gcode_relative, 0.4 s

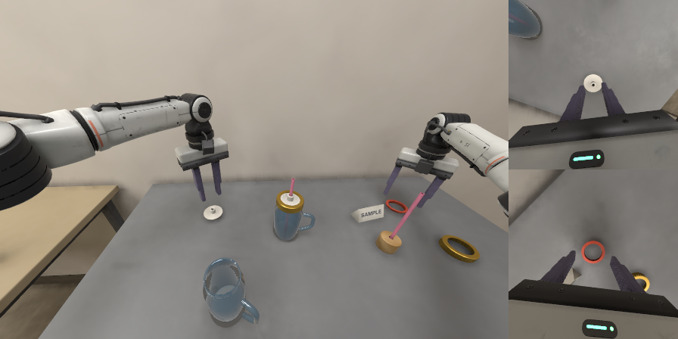R 539 -591 56, 0 0 -100, -76 -65 0, 86. L 583 73 109, 0 0 -100, -47 88 0, 41. Base. Camera 158 -11 462, 83 -11 -54, -13 -99 0

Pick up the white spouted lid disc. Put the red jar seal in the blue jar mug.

T1 G91 G1 X2.0 Y-0.1 Z-14.3 A0.1 B0.0 C-0.5 S86.0
T2 G91 G1 X13.4 Y5.6 Z-40.5 A-0.1 B-0.1 C1.5 S40.8
